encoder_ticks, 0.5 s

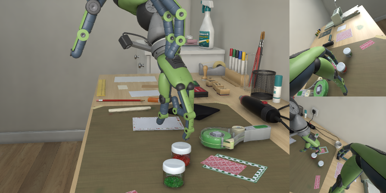R joints -19 9 7 118 123 -38 -119, 550 -121 253, 0 0 -100, 100 0 0, 118, tips 15 -28 141, 23 110 144, 6 110 144. L joints -6 42 8 95 5 27 -60, 655 40 73, -2 5 -100, -43 90 5, 52, tips 15 6 144, 15 -88 144, 7 -34 81. Torso joints 355. Camera 538 -588 303, 9 96 -25, 100 -9 0
1837,2149,2127,3395,3443,1614,691,118,15,-28,141,23,110,144,6,110,144,1976,2524,2140,3132,2107,2353,1368,52,15,6,144,15,-88,144,7,-34,81,355

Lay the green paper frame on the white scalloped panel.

1837,2149,2127,3395,3443,1615,691,118,15,-28,141,23,110,144,6,110,144,1865,2534,2040,3143,2130,2253,1539,52,15,6,143,15,-87,144,6,-34,80,355
